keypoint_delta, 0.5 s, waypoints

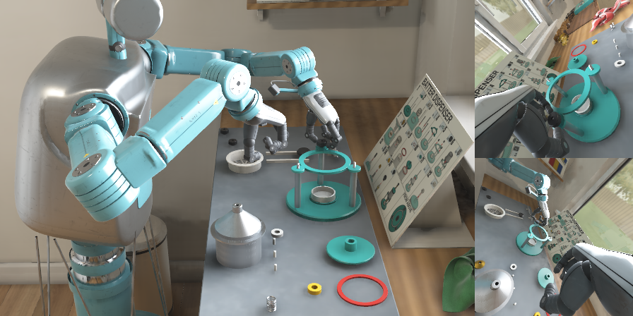R 39 592 1182, 0 100 0, 78 0 62, 13, tips 17 27 106, 17 67 108, 6 43 74. L 195 736 1531, 0 100 1, -67 -1 74, 18, tips 17 -23 106, 17 -70 108, 7 -44 71. Base. Camera 865, -1 45 89, 100 3 0

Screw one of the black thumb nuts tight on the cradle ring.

R500500500504500502497500497t500500500i500500500m500500500 L498500503495500461503499533t500494500i500505500m499500504
